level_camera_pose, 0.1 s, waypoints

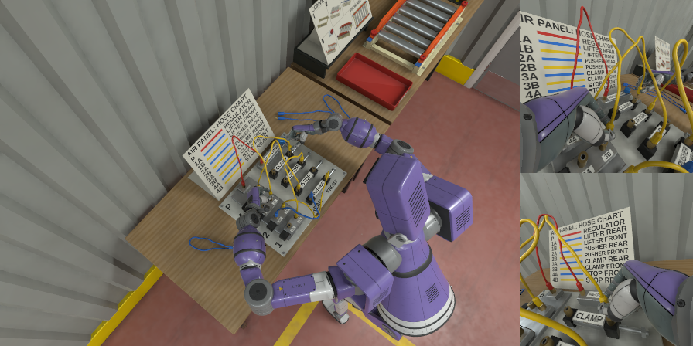R 104 1439 813, -49 67 -56, -78 -5 62, 1, tips 17 36 123, 16 59 125, 7 45 62, -10 43 56. L 8 1438 584, 64 69 35, 49 0 -87, 2, tips 16 -35 125, 16 -60 126, 7 -46 62, -10 -44 56. Base. Camera 2370, -2 90 43, 100 2 0
R526860453451567444422495562001t500500500i500500500m500500500r500500500 L502860396564569535549500413002t500500500i500500500m500500500r500500500 B500500500

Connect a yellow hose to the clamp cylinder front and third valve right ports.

R526862453446564445422488562000t502523490i505476489 L502862396562568540548507413000t500483494i503517494
